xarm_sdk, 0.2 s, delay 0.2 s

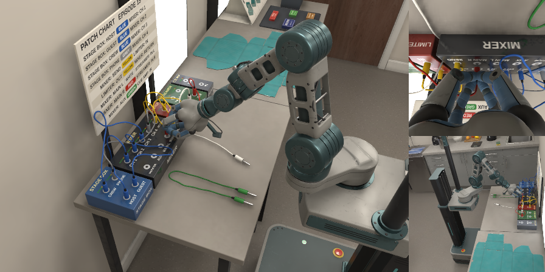R 624 35 950, 74 0 -68, 48 71 51, 4, tips 0 -9 157, 9 0 158, 0 15 158, -14 0 158. Base. Camera 215 845 1758, 24 -69 -68, -94 -35 2
arm.set_servo_cartesian([623.5, 35.3, 949.9, 142.8, 31.7, 124.3])
arm.set_gripper_position(22)
arm.move_thumb(0.0, -8.6, 156.9)
arm.move_index(9.0, 0.0, 157.6)
arm.move_middle(0.0, 14.5, 157.7)
arm.move_ring(-14.4, 0.0, 157.9)
base.move(0.0, 0.0, 0.0)

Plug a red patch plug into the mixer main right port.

arm.set_servo_cartesian([623.6, 35.1, 939.3, 143.3, 31.4, 124.6])
arm.set_gripper_position(0)
arm.move_thumb(0.0, -4.3, 154.5)
arm.move_index(0.0, 0.0, 153.6)
arm.move_middle(0.0, 5.9, 153.4)
arm.move_ring(-4.5, 0.0, 153.8)
base.move(0.2, 0.0, 0.0)
